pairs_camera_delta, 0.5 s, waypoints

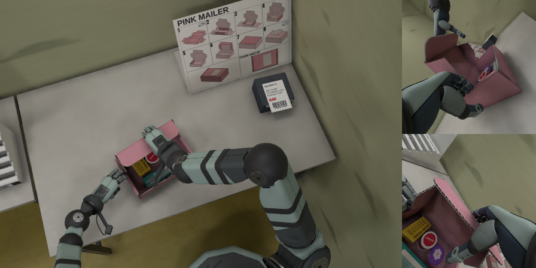R -145 36 1202, -12 17 98, -59 -80 7, 81, tips 13 -11 103, 17 89 104, 3 90 105, -10 90 102. L -266 163 1290, 24 -10 97, -46 86 20, 36, tips 13 -15 104, 18 -64 106, 3 -64 105, -11 -64 102. Base. Camera 2143, 0 -33 -95

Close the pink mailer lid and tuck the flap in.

R: position x=+16 y=+21 z=+2 rotation rx=+0.1 ry=+0.1 rz=-0.1 thumb thumb_x=+0 thumb_y=+0 thumb_z=+1 index index_x=+0 index_y=-2 index_z=+1 middle middle_x=+0 middle_y=-1 middle_z=+0 ring ring_x=+0 ring_y=+0 ring_z=+0 | L: position x=+0 y=+7 z=+14 rotation rx=-2.2 ry=-1.1 rz=+0.0 grip=-15 thumb thumb_x=+0 thumb_y=-1 thumb_z=+0 index index_x=-1 index_y=+13 index_z=-2 middle middle_x=+0 middle_y=+1 middle_z=+0 ring ring_x=+0 ring_y=+0 ring_z=+0 | base forward=+0 left=+0 turn_left=+0.0
